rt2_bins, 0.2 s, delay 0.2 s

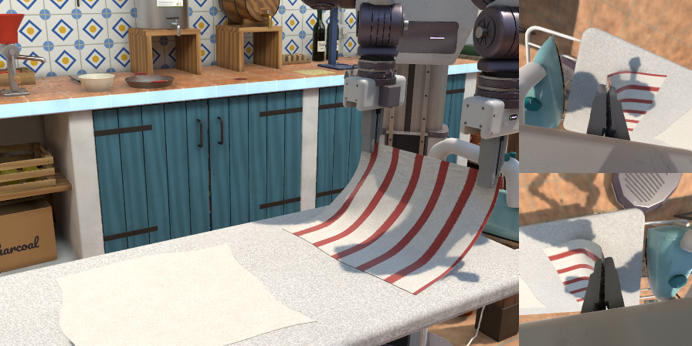R 447 -56 987, 2 -1 -100, -78 62 -2, 3. L 595 128 987, 2 -1 -100, 78 -63 2, 3. Camera 1465 15 1269, -92 -25 -30, -26 97 0

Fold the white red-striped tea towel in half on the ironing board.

0 125 131 131 128 128 128 244 126 130 131 128 128 128 245
